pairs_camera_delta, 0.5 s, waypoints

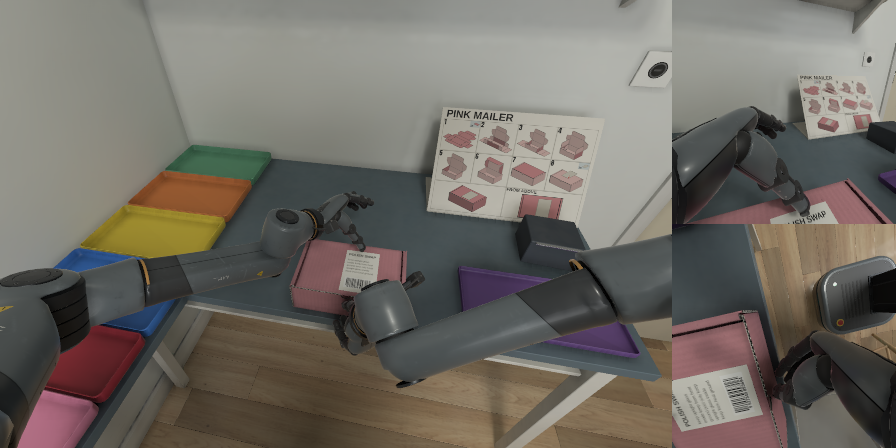R 26 181 653, -41 -16 90, 22 94 26, 10, tips 17 34 124, 25 60 125, 6 60 125, -14 61 121. L 63 0 742, 71 42 57, -13 87 -47, 96, tips 17 11 122, 29 -105 124, 6 -105 125, -18 -105 121. Base. Head 9 41. Camera 1395, 0 -75 -66

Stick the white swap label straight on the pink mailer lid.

R: position x=+2 y=-10 z=+12 grip=+1 thumb thumb_x=+0 thumb_y=-1 thumb_z=+0 index index_x=+0 index_y=-1 index_z=-1 middle middle_x=+0 middle_y=+0 middle_z=+0 ring ring_x=+0 ring_y=+0 ring_z=-1 | L: position x=+0 y=+0 z=+0 grip=-1 thumb thumb_x=+0 thumb_y=+0 thumb_z=+0 index index_x=+0 index_y=+0 index_z=+0 middle middle_x=+0 middle_y=+0 middle_z=+0 ring ring_x=+0 ring_y=+0 ring_z=+0 | base forward=+0 left=+0 turn_left=+0.0 | head pan=+0.1 tilt=+0.0
